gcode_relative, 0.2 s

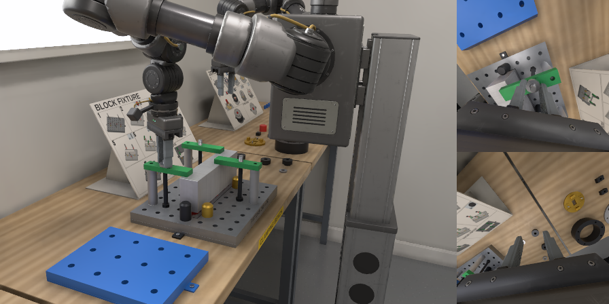R 410 -401 242, 0 -1 -100, -46 -89 1, 41. L 396 155 158, 0 0 -100, 76 -65 0, 27. Base. Camera -36 1057 514, 27 -91 -32, -96 -29 3

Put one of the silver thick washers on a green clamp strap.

T2 G91 G1 X0.3 Y-0.5 Z-0.6 A0.0 B0.0 C0.0 S14.7
